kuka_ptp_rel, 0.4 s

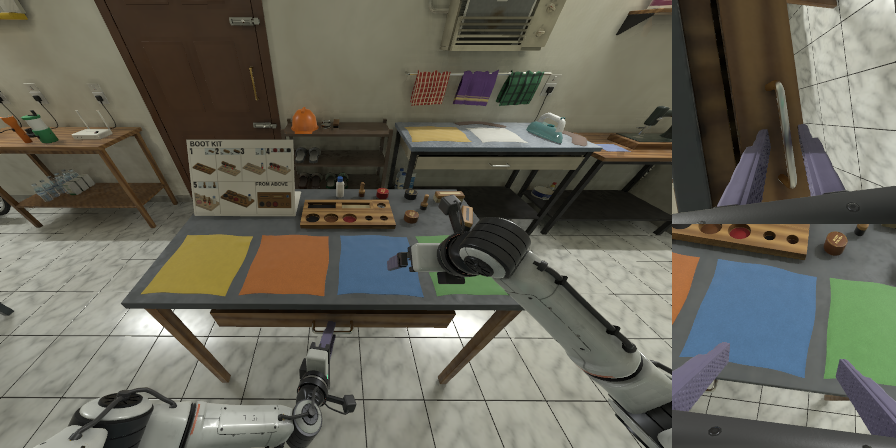R joints 34 36 -35 126 29 -101 47, 502 -200 957, 57 0 -82, 0 -100 0, 128. L joints 31 17 -100 78 -44 -62 28, 467 15 686, 88 -19 -43, -43 0 -90, 34. Torso joints 399. Base. Head 0 40. Camera 155 0 1378, 77 0 -64, 0 -100 0

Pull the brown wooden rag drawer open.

R: PTP_REL {A1 -0.04, A2 0.03, A3 0.00, A4 0.07, A5 -0.02, A6 0.00, A7 0.03}
L: PTP_REL {A1 0.03, A2 -0.02, A3 0.06, A4 -0.09, A5 0.00, A6 0.10, A7 0.02}
L: GRIP(0.1)
